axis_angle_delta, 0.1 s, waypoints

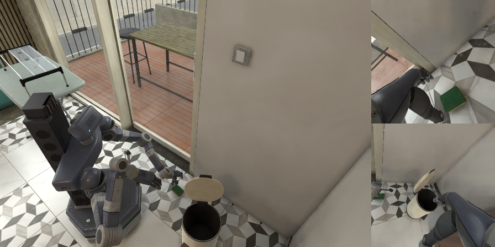R 357 -234 686, 0 0 -100, 100 0 0, 96, tips 15 -12 123, 21 106 124, 4 106 125, -13 107 122, -28 104 102. L 539 118 159, -1 0 -100, -78 -62 0, 92, tips 15 7 124, 21 -100 126, 4 -101 125, -13 -101 121, -28 -100 105. Camera 458 -902 1702, 10 74 -66, 99 -12 2

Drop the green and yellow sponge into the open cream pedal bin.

right position: 0.0 0.0 -1.5
left position: 0.0 0.0 -2.0; gripper: 9.2; thumb: 0.1 0.0 0.0; index: 0.0 0.1 0.0; middle: 0.0 0.0 0.0; ring: 0.0 0.0 0.0; little: 0.0 -0.1 0.0
